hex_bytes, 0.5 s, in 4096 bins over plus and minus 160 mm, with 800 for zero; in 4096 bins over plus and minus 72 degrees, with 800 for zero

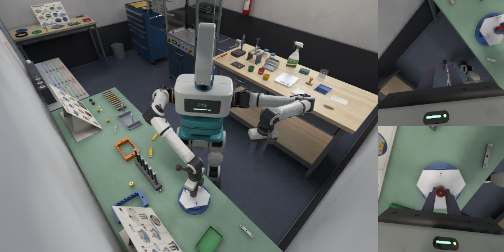R 29 1008 496, 0 100 0, 48 0 88, 29. L 345 822 619, 0 100 0, -99 0 -11, 38. Base. Camera 1935, 0 71 70, 100 0 0

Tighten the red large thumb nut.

80080180080780057EA88800800800800800800B30800800800
